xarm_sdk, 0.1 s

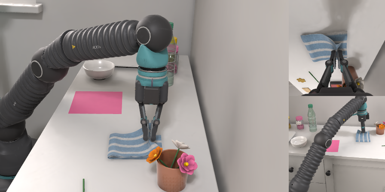R 589 -379 41, 0 -11 -99, 100 3 0, 3. Camera 595 -1049 460, -3 90 -43, 100 5 3
arm.set_servo_cartesian([589.2, -379.0, 41.2, -179.9, 6.2, 91.5])
arm.set_gripper_position(28)

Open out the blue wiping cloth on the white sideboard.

arm.set_servo_cartesian([589.4, -379.3, 41.8, -180.0, 6.2, 91.5])
arm.set_gripper_position(0)
